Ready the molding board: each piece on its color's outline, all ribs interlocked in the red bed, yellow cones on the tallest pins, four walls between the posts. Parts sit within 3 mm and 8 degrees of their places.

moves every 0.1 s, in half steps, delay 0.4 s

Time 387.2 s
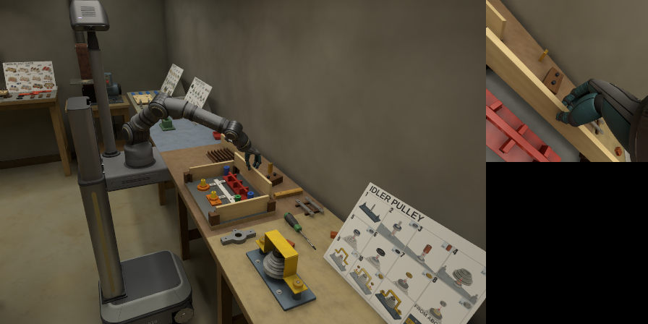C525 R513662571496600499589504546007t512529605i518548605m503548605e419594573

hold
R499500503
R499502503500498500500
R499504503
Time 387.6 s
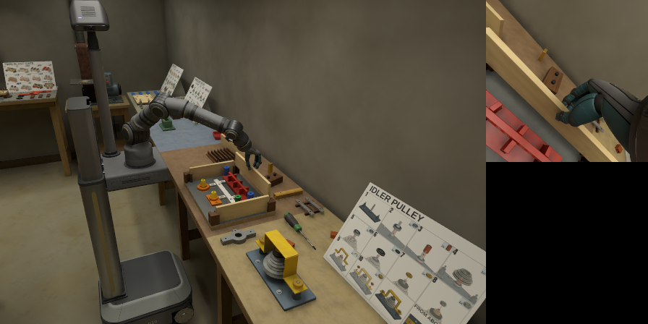C525 R513662571495600498590505544007t512529605i518548605m503548605e419594573

R501504502
R500506500
R500506500
R500506500
hold
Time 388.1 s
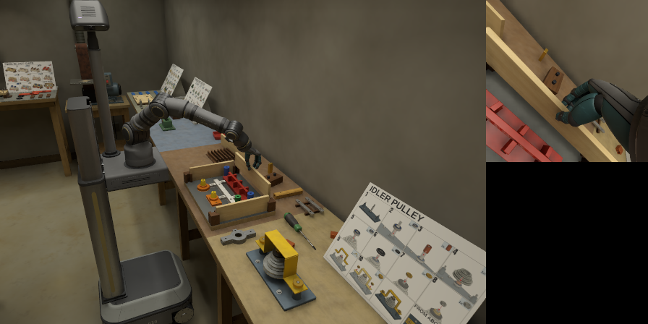C525 R513663571495600498589505545007t512529605i518548605m503548605e419594573

hold
hold
hold
hold
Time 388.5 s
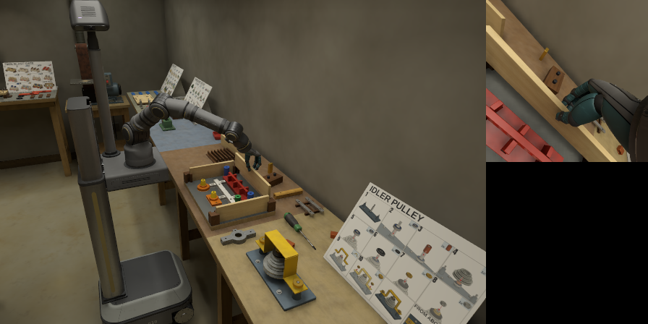C525 R513664571495600498589505545007t512529605i518548605m503548605e420595573

R500498500
R502500499
R501500497
hold
R502502499
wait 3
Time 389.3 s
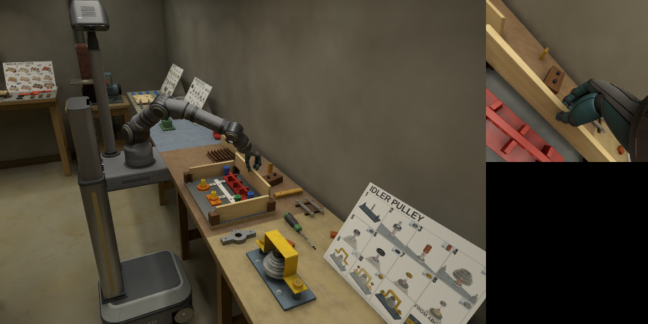C525 R513664571495600498589505545007t512529605i518548605m503548605e420595573

hold
R498500501497500499500
R498504501
R499506503496500498500
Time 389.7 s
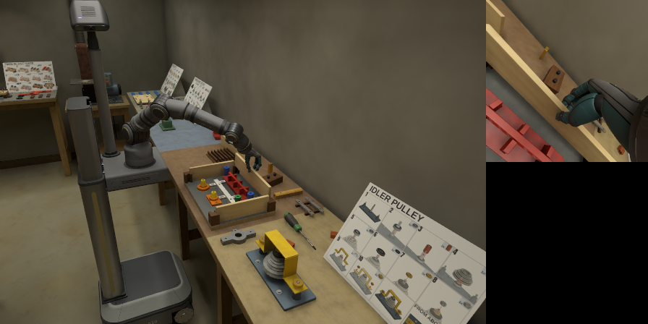C525 R513665571495600498589505545007t512529605i518548605m503548605e420595573

R498506504496500498500
R498506504t502517494
R498506504496500498500
R499504503
R499502503497500499500
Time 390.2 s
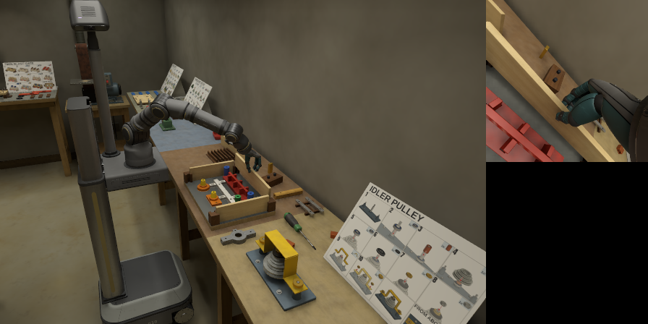C525 R513665571495600497589505545007t512529605i518548605m503548605e420595573

hold
R500500500
hold
hold
